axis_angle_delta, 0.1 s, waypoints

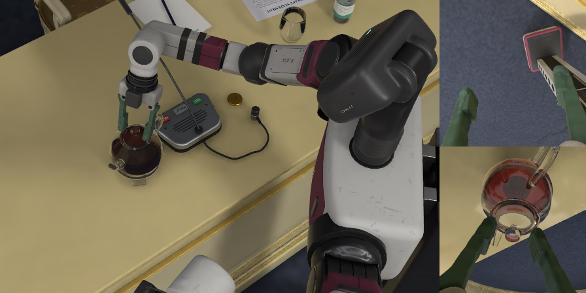R 493 -271 184, 9 33 -94, -97 26 0, 44. L 271 287 474, 0 0 -100, 0 -100 0, 100. Camera 242 641 1553, 3 -55 -84, -99 -14 5

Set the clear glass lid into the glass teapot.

right position: 0.0 0.0 2.2; rotation: -0.78 0.43 -0.46 0.5
left position: 0.0 0.0 0.0
